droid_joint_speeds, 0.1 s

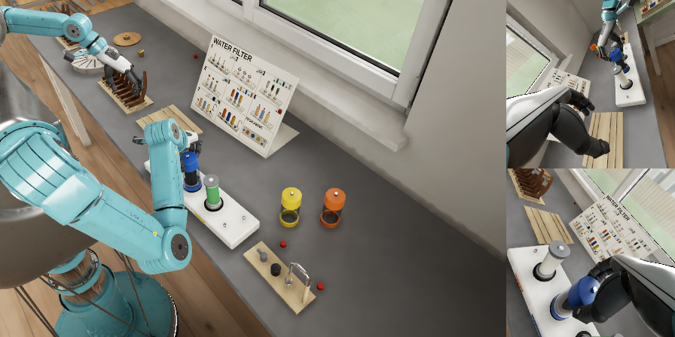R joints 23 23 -42 121 14 -85 30, 411 -81 150, 0 1 -100, 93 38 0, 49, tips 16 12 125, 24 77 126, 6 77 125. L joints 73 73 -81 117 87 -47 -13, 421 253 234, 0 0 -100, -58 82 0, 62, tips 15 -8 125, 24 -85 126, 6 -85 126. Torso joints 384. Base. Camera 2 -773 948, 48 49 -73, 71 -70 0

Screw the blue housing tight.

[-0.11, -0.19, -0.04, 0.04, -0.54, -0.25, 0.44, 0.64, 0.000, 0.000, 0.000, 0.000, 0.000, 0.000, 0.000, 0.000, 0.000, 0.00, 0.01, 0.00, 0.02, -0.01, 0.00, 0.02, 0.35, 0.000, 0.000, 0.000, 0.000, 0.000, 0.000, 0.000, 0.000, 0.000, 0.000, 0.000, 0.000, 0.00]
